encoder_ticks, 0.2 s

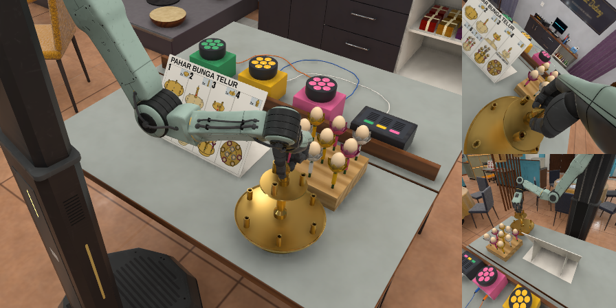R joints 74 24 87 40 -110 -81, 332 -452 254, 0 0 -100, 93 36 0, 19, tips 20 35 148, 31 74 150, 8 73 150, -13 49 73. Torso joints 837. Base. Camera -371 -978 1060, 52 54 -66, 72 -69 0
2893,2323,3038,2498,799,1124,19,20,35,148,31,74,150,8,73,150,-13,49,73,837,0,0,2048

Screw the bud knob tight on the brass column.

2893,2323,3038,2498,799,1124,4,21,49,145,30,68,148,8,65,147,-13,50,71,837,0,0,2048
